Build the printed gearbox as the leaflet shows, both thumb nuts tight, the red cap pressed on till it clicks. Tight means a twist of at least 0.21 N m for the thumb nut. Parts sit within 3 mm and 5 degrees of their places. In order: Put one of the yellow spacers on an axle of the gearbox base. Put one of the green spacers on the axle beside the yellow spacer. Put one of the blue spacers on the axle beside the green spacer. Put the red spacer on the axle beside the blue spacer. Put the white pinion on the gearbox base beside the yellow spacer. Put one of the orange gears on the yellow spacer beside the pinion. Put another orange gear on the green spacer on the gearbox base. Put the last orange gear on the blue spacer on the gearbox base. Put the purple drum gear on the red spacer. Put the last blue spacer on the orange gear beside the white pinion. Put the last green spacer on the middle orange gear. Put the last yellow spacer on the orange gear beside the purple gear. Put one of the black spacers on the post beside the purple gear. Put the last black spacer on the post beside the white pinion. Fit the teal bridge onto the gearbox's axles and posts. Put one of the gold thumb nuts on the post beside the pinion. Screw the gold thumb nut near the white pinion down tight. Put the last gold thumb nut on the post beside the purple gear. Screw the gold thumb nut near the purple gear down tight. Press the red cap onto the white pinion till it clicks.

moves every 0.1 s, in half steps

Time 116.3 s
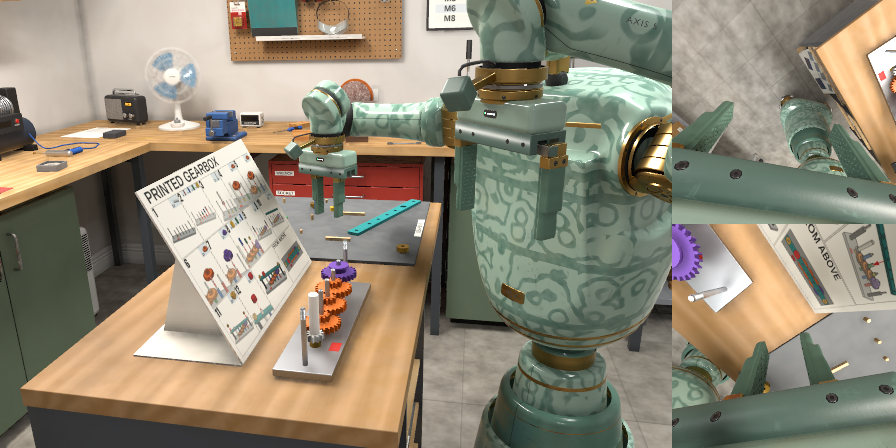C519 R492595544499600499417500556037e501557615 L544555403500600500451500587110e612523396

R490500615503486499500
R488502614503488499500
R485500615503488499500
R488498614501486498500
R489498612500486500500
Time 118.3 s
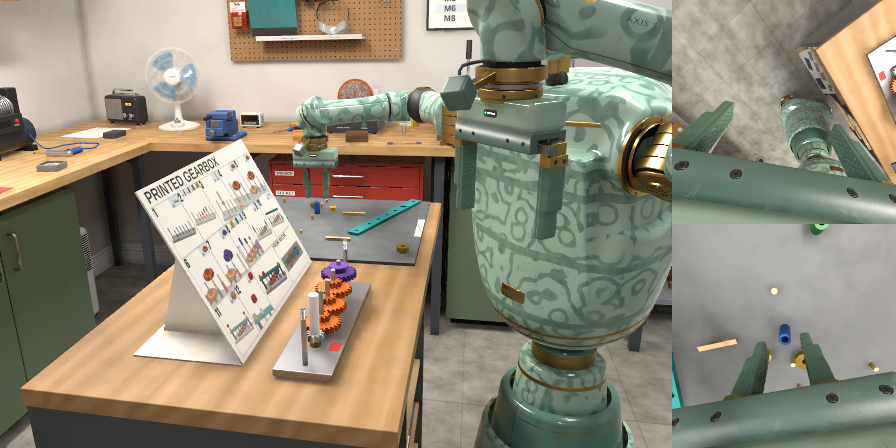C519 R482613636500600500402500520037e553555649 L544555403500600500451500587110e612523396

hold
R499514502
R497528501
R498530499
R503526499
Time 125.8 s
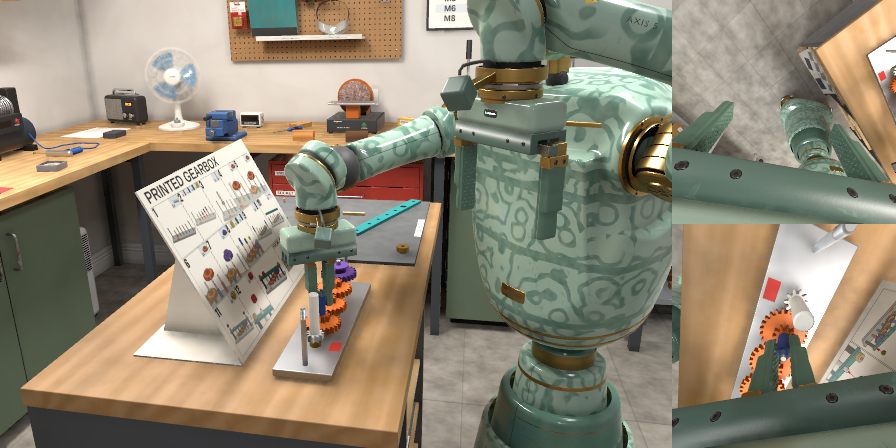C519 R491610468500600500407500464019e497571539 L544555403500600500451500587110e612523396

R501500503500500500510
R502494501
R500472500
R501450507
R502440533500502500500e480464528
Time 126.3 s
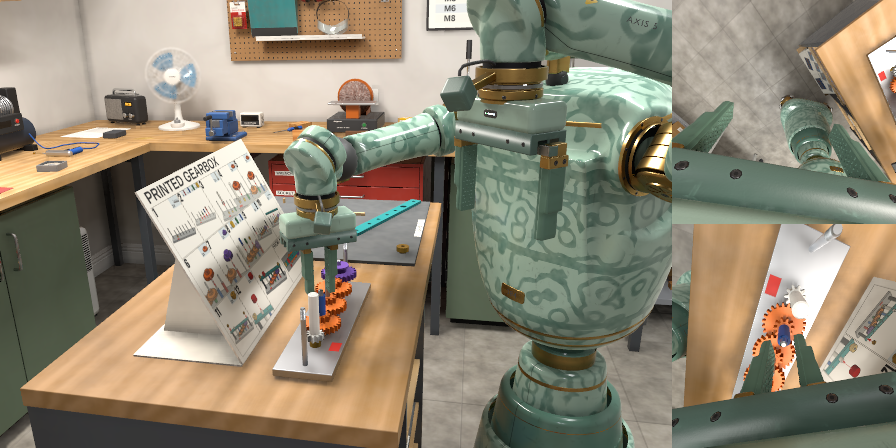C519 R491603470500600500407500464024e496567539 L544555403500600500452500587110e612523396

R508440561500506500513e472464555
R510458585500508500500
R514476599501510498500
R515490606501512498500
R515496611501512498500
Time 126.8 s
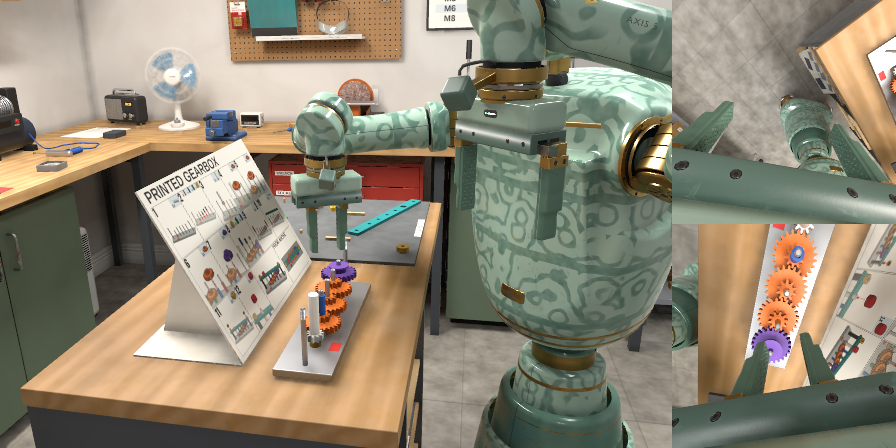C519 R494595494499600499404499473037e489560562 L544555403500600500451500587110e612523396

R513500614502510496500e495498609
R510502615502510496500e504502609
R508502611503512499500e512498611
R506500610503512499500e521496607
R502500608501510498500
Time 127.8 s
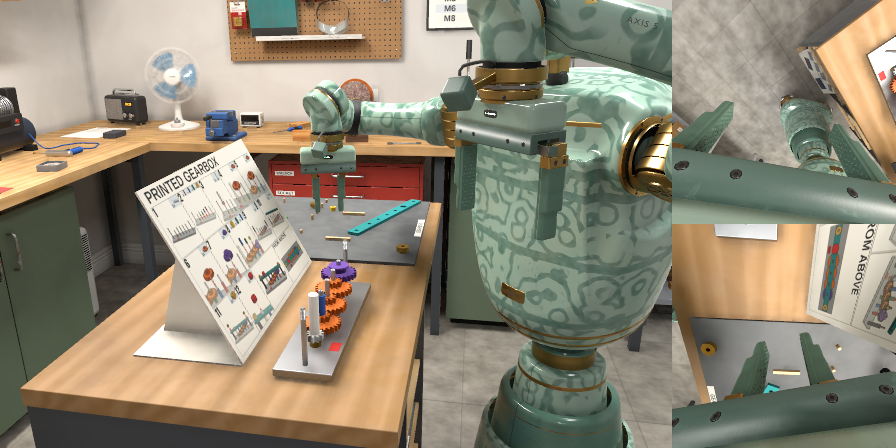C519 R492596553500600499400500493037e505558620 L544555403500600500451500587110e612523396

R470498609503510499500
R465498606502512501500
R460498603502512501500
R455500603502512501500
R452498601500512500500
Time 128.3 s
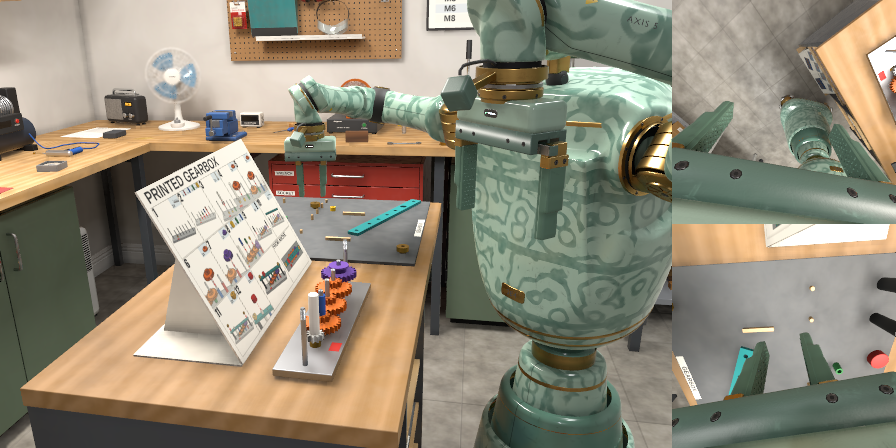C519 R481596582500600499400500504037e524553638 L544555403500600500451500587110e612523396

R449496598500510500500
R447498592502510501500
R448504590502512501500
R449520589502510501500
R452538583502510501500
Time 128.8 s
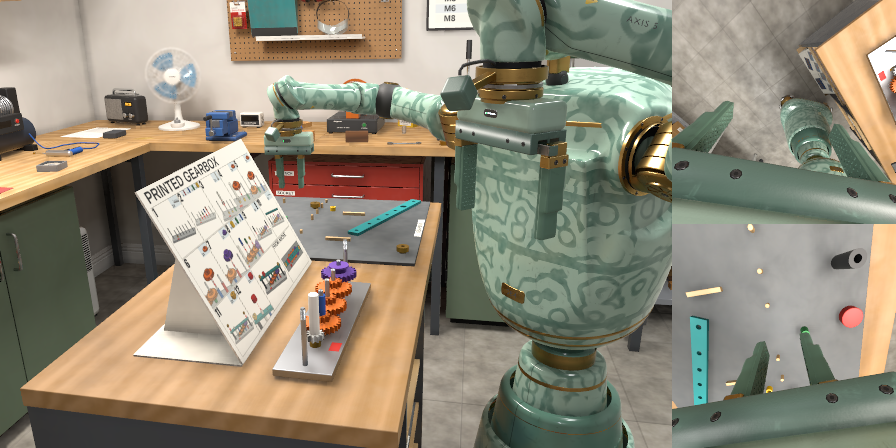C519 R469597604501600499401501513037e530551641 L544555403500600500451500587110e612523396

R463564564501508503500
R476582539501504503500
R489572519
R497550505
R500526500
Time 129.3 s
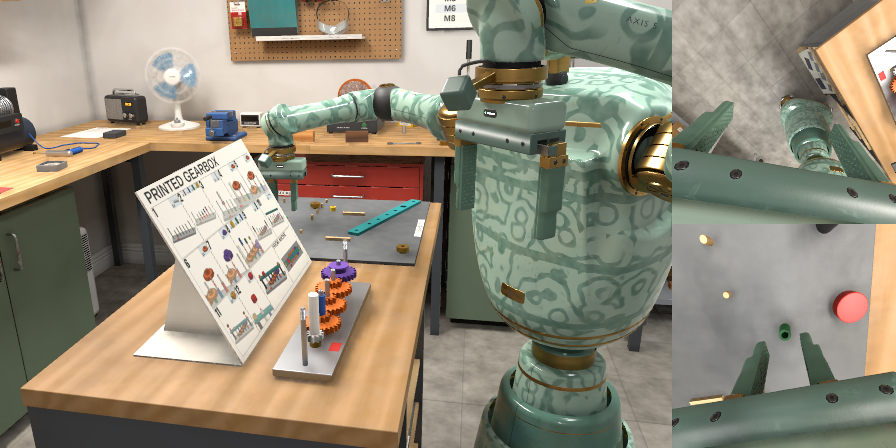C519 R463615614500600499401500516037e530552641 L544555403500600500451500587110e612523396

R500508500
hold
hold
R500512496
R498526495502502501500
R497530496
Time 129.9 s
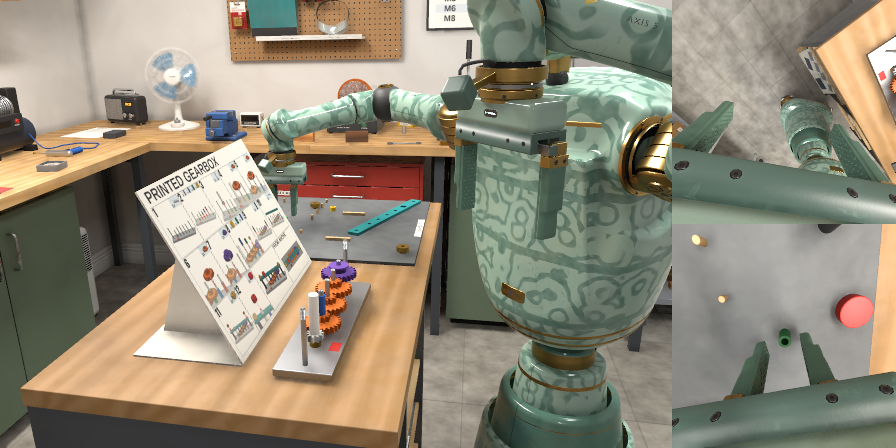C519 R462618614500600500401500517037e529552641 L544555403500600500451500587110e612523396

R498524499
R501516498
R501508498
hold
R500500500
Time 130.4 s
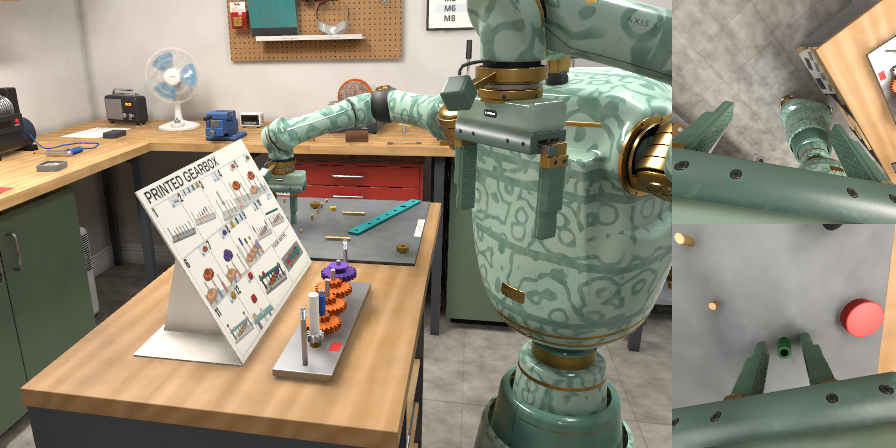C519 R462622613500600500401500517037e528553640 L544555403500600500451500587110e612523396

R500500500500500500463
hold
hold
hold
R502498501
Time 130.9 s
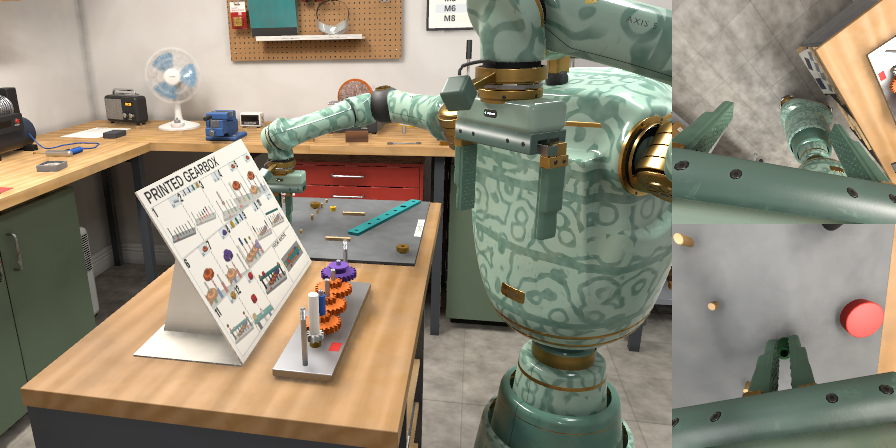C519 R462622613500600500401500517013e528553640 L544555403500600500451500587110e612523396

R502490501
R501482503
R499472502
R498464499
R500474500
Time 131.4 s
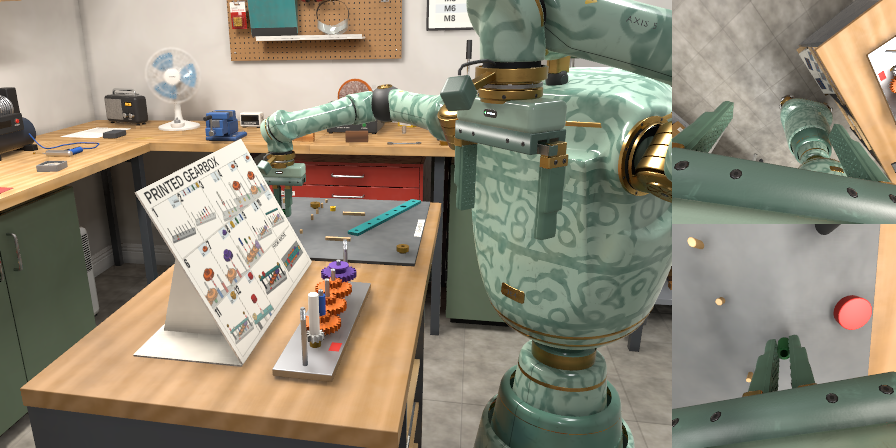C519 R462617613500600500401499517013e529552641 L544555403500600500451500587110e612523396

hold
hold
R500500500
R501494498
R502472496
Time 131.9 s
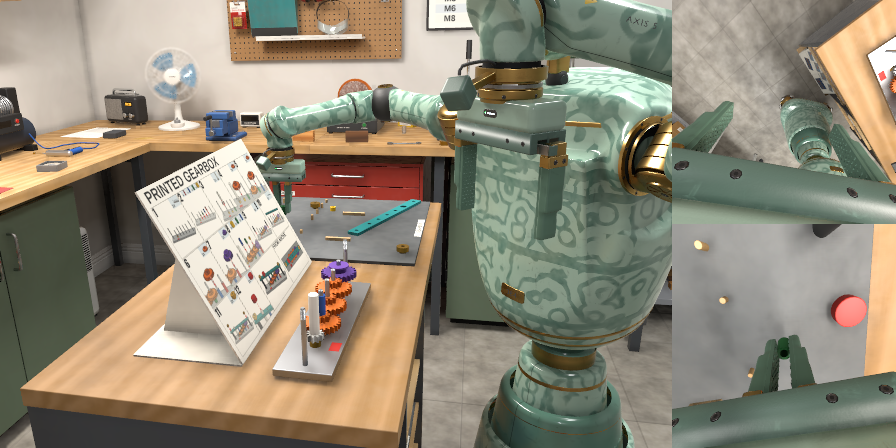C519 R462615613500600500401500517013e529552641 L544555403500600500451500587110e612523396

R504448493
R511426476500502500500
R520418454500506500500
R529428429501508498500
R536450413499510497500
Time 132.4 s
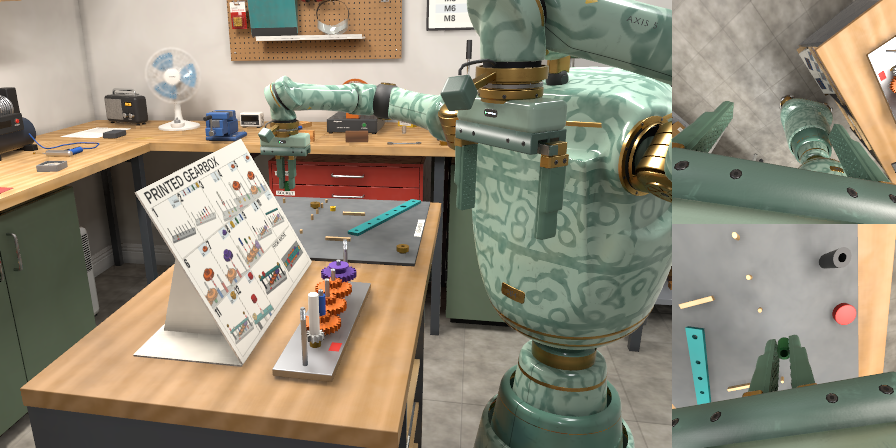C519 R467596601499600501402499522013e528551640 L544555403500600500451500587110e612523396

R541474404498512499500
R544488399498512499500
R546498395499512497500
R544502394499512497500
R540502394498512499500e445516459
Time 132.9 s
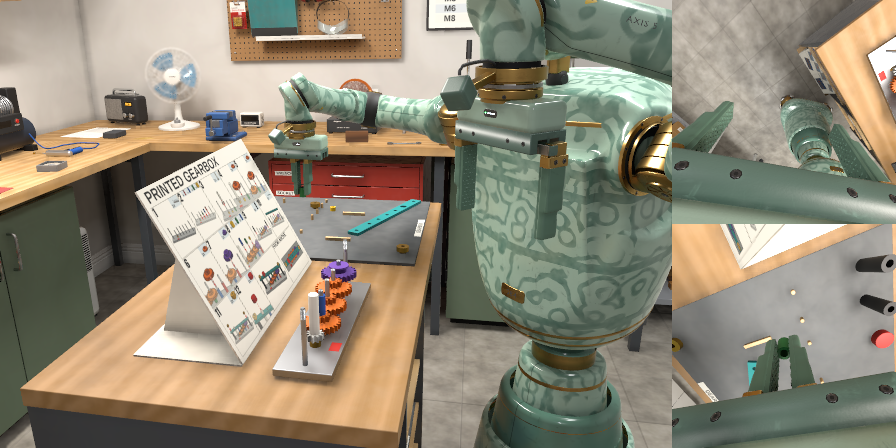C519 R478594574499600500406499533013e518555634 L544555403500600500451500587110e612523396

R538500393498512499500e440510447
R533498393498512499500
R530500391498512499500
R527500392498512499500
R525500391498512499500
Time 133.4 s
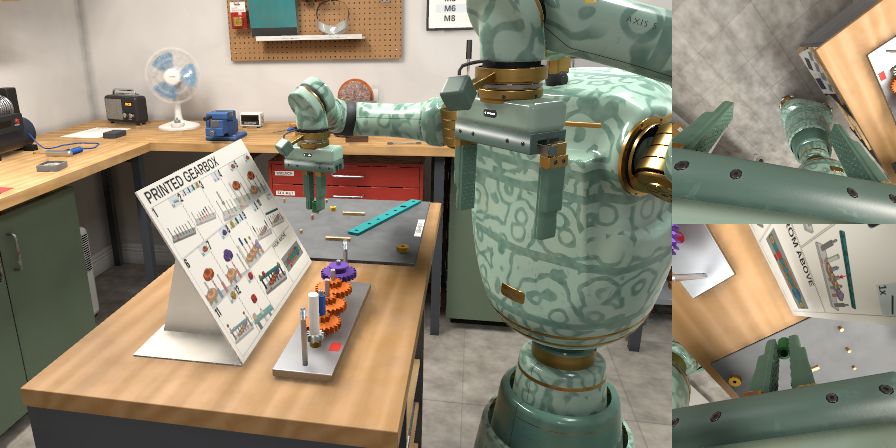C519 R486594545500600500410500544013e501558616 L544555403500600500451500587110e612523396

R523500392498512499500
R520500392500514500500
R515498390499514502500
R511498388497512501500
R509498387497512501500e479500393
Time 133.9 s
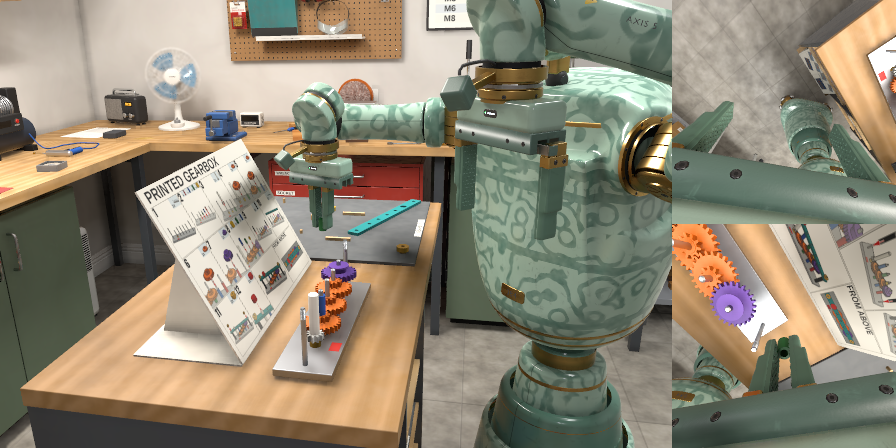C519 R491594515500600501416500554013e490555588 L544555403500600500451500587110e612523396

R508498386497512501500
R507502387497512501500
R505506391497512501500
R503512394497512501500
R503520406497510501500e515518410
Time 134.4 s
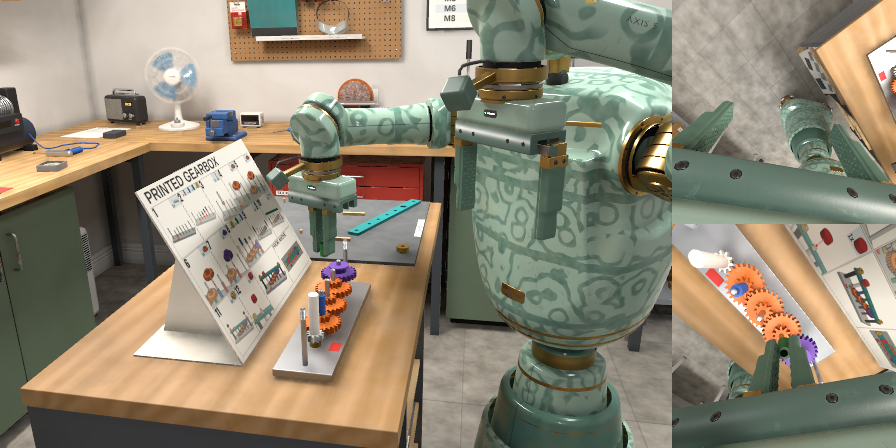C519 R492596485500600501423500563013e489554559 L544555403500600500451500587110e612523396

R502528437497506501500
R501528469
R500518491
hold
hold
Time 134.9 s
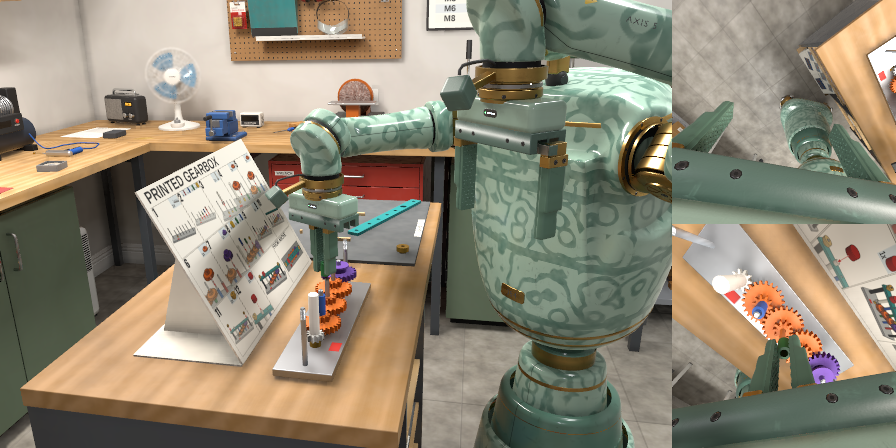C519 R492600479500600500424500565013e491559550 L544555403500600500451500587110e612523396

hold
R503506499
R504512500
R504514500
R504516502
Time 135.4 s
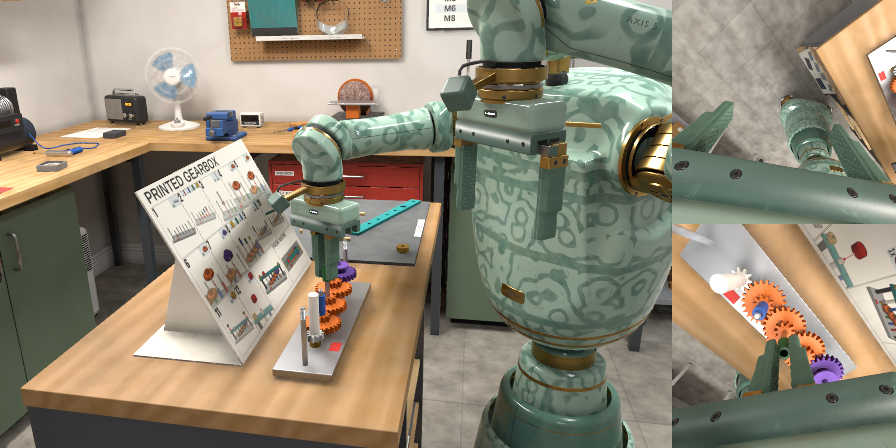C519 R493603479500600500424500565013e491560550 L544555403500600500451500587110e612523396

R502526501
R502534501
R500530500
R500520500
hold
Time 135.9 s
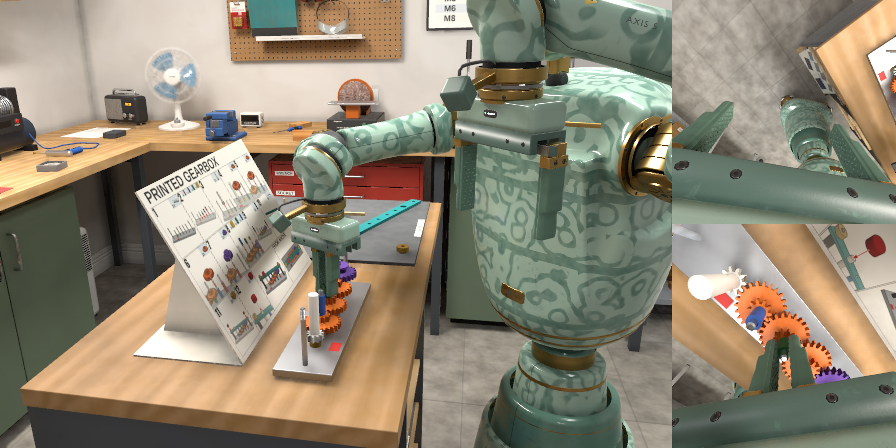C519 R493610479500600500424500565013e492565551 L544555403500600500451500587110e612523396

R502502501
hold
hold
R500500500500502500515
R500500500500502500511
R502500501500500500500
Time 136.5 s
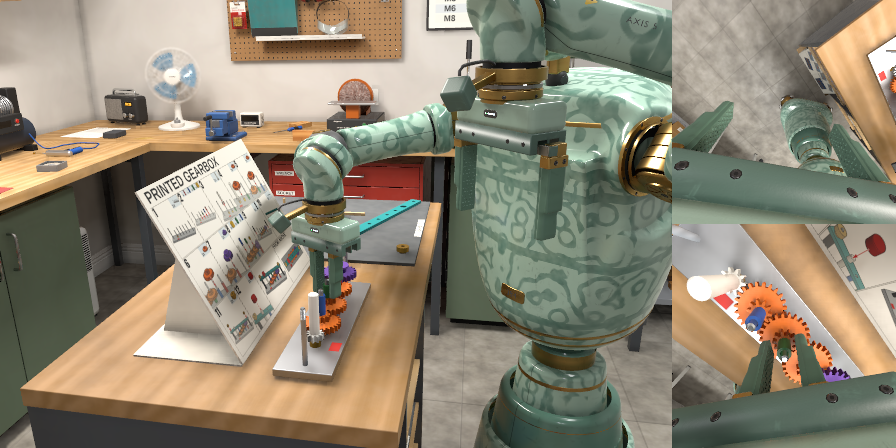C519 R493610478500600500424500565024e492565551 L544555403500600500451500587110e612523396

hold
R501486503
R500460500
R502442517500498500500e493466512
R504438550500496500500
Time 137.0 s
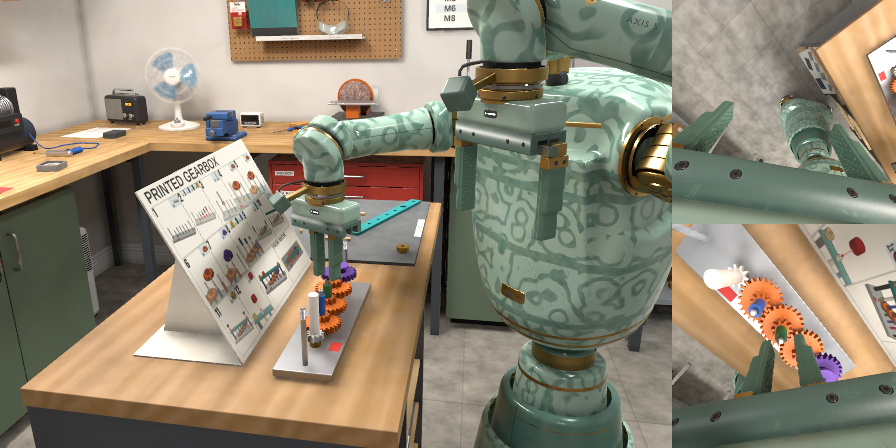C519 R493603480500600500424500565024e491560552 L544555403500600500452500587110e612523396

R503450582500494500513
R501468598500494500500
R501484607501492498500
R500496612503492499500e500502609
R499500614503492499500e509508610
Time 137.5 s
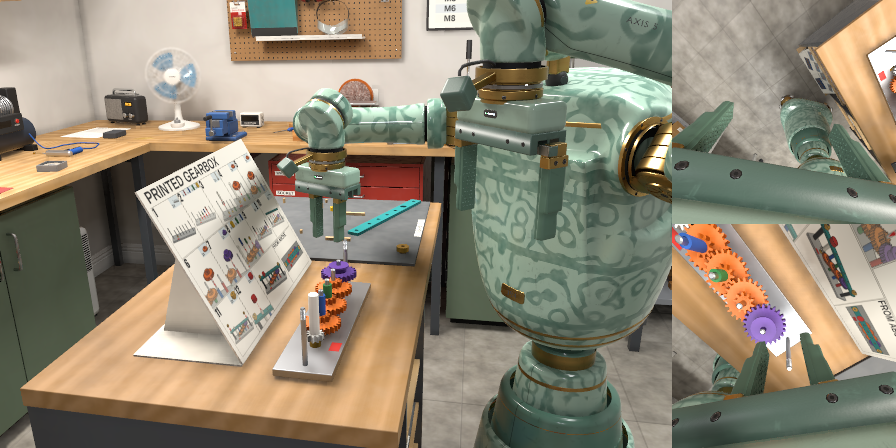C519 R493595509499600499419500559037e488556577 L544555403500600500451500587110e612523396

R499502614503492499500e517508607
R500502612503492499500
R503504611501492498500
R504504609501492498500
R503502611503490499500
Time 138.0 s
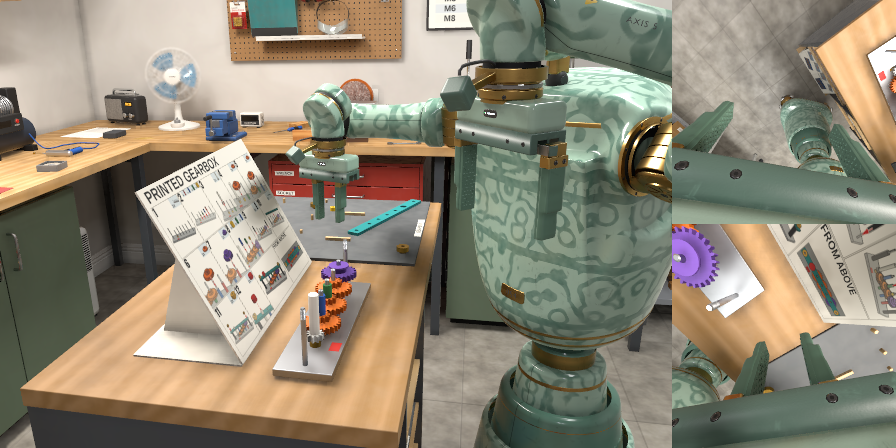C519 R493596538499600499415500553037e496557607 L544555403500600500451500587110e612523396

R502500613503490499500
R499500614503492499500
R498500613503492499500
R499500611501492498500
R499500611501492498500
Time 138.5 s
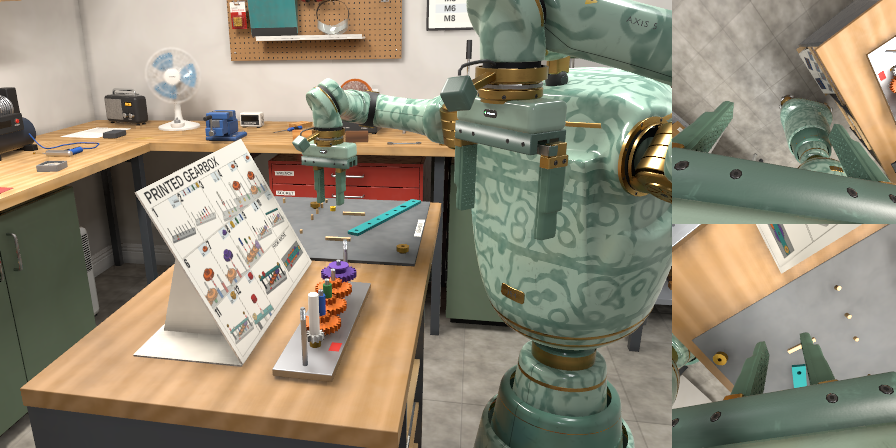C519 R493596568500600499411501545037e517555633 L544555403500600500451500587110e612523396

R499502611502492501500
R499500611502492501500
R501498610502492501500
R501496607502492501500
R499496606503492499500e578494524
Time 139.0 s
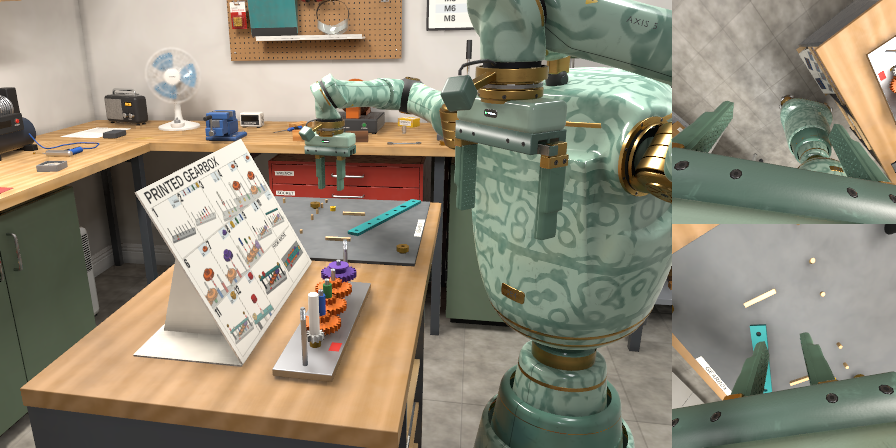C519 R493596598499600500408500538037e544548647 L544555403500600500451500587110e612523396

R497498610501492498500e568502517
R499500611500492500500e564506512
R500500609502492501500e554510509
R498502608502492501500e540514506
R497516606502492501500e534522505
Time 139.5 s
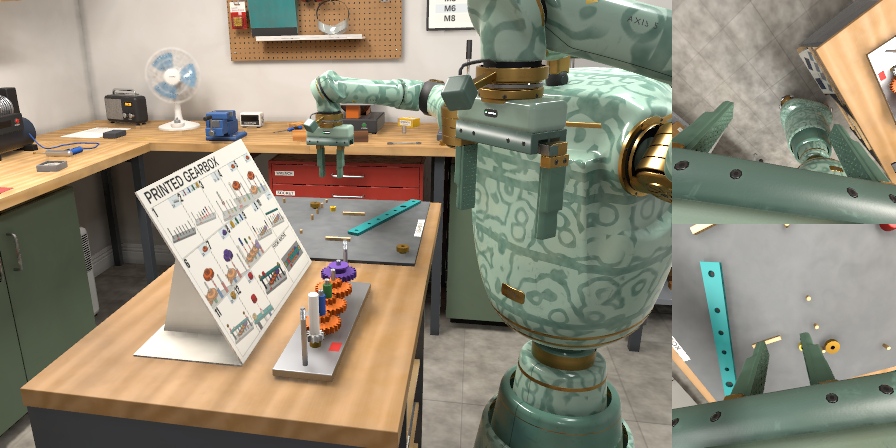C519 R492597628500600499405500531037e560551650 L544555403500600500451500587110e612523396

R499538598502492501500e526528503
R499562577e520534502
R499584547503498499500e507540499
R498584524503498499500
R498564508502498501500
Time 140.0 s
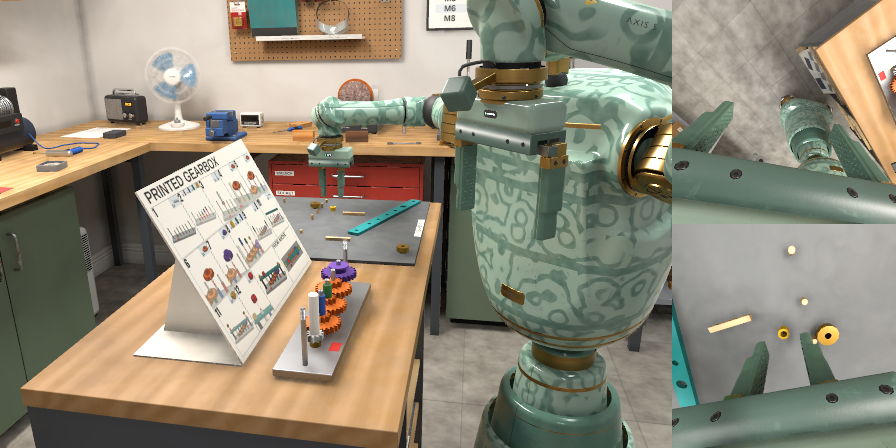C519 R492615643501600499404501528037e564560650 L544555403500600500451500587110e612523396

R500538500
hold
hold
hold
R500500500
R500504500
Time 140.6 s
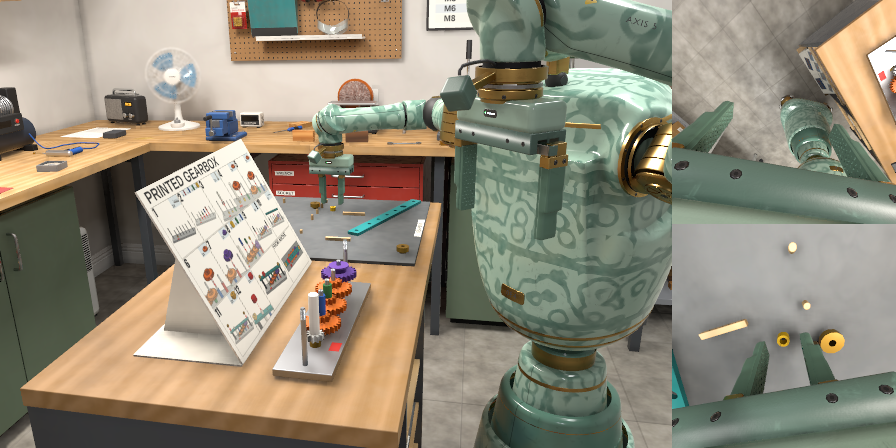C519 R492619642500600500404500527037e564561650 L544555403500600500451500587110e612523396

R501512498
R501516498
R501516498
R502514501
R502510501
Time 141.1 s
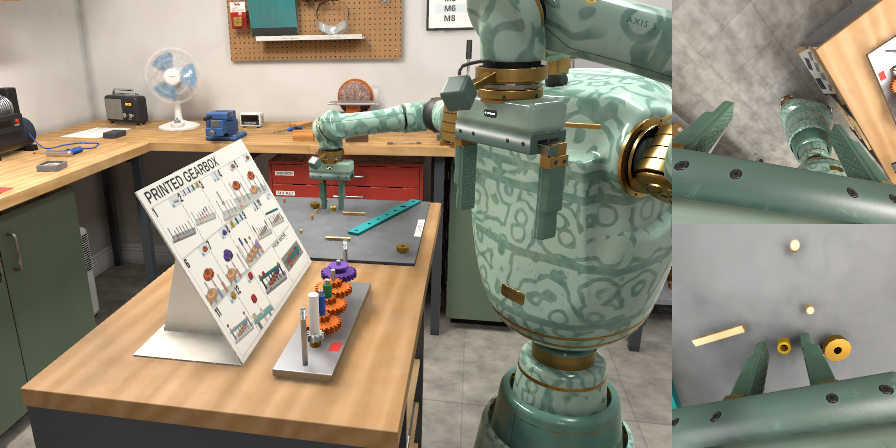C519 R492623642500600500404500527037e564562650 L544555403500600500451500587110e612523396

R500506500e503512499
Re503510499
hold
R502498501502500501463
hold
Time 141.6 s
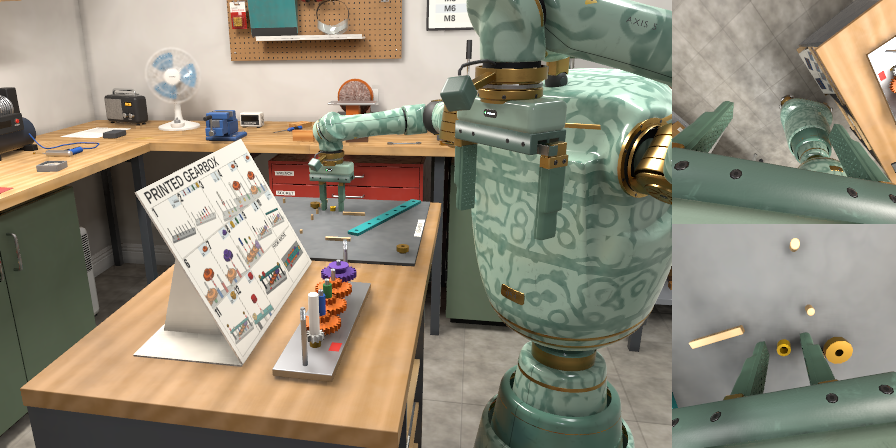C519 R492624642500600500404500527037e564563650 L544555403500600500451500587110e612523396

R500500500500500500500
R500500500
hold
R500492500
R501484498
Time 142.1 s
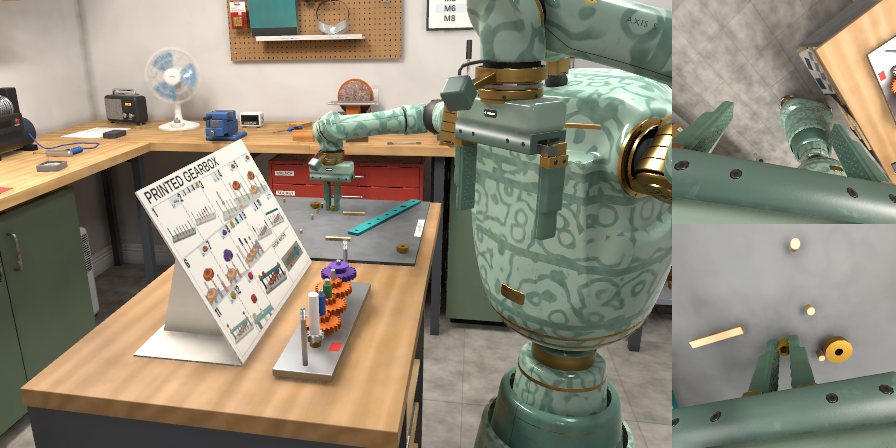C519 R492623642500600500404500527013e564563650 L544555403500600500451500587110e612523396

R501472498
R501464498
R500476500
R500492500
hold
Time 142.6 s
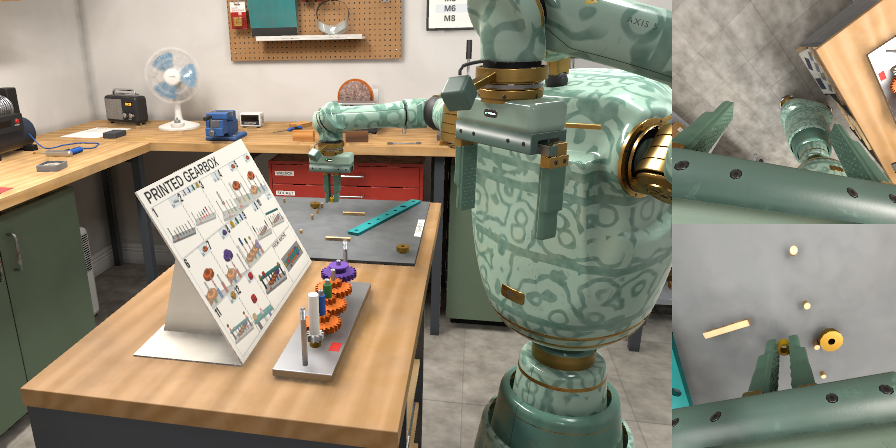C519 R492617642500600500404500527013e564560650 L544555403500600500451500587110e612523396

hold
R501472498
R501442494e497486501
R503424474
R502418451500502500500
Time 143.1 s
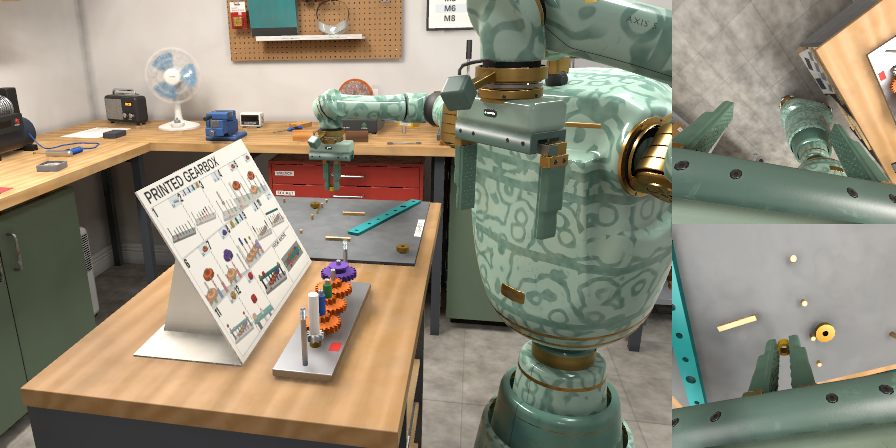C519 R492606639499600500404499527013e564557650 L544555403500600500451500587110e612523396

R505432425501504498500
R504452404499504497500e471470498
R504472393498504499500e463482496
R502486387498504499500e451486494
R503496386498504499500e441492491
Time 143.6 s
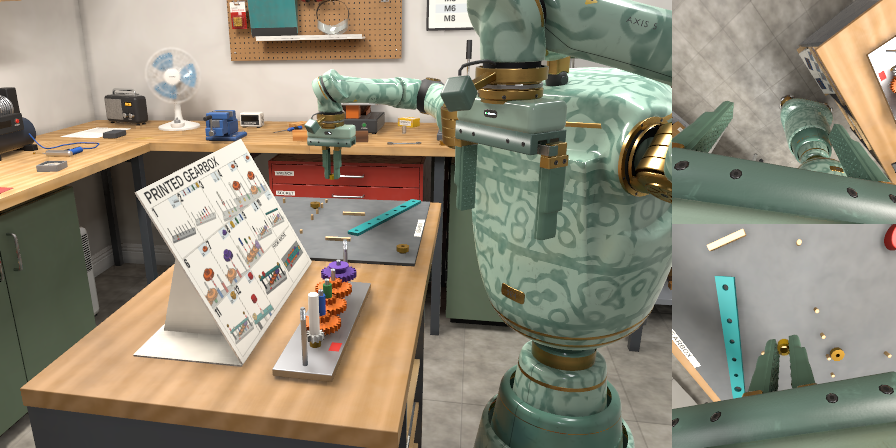C519 R493595614500600501405499531013e556549649 L544555403500600500451500587110e612523396

R503498386498504499500
R505500387498504499500
R505500387498504499500
R503498386497506501500
R503498386
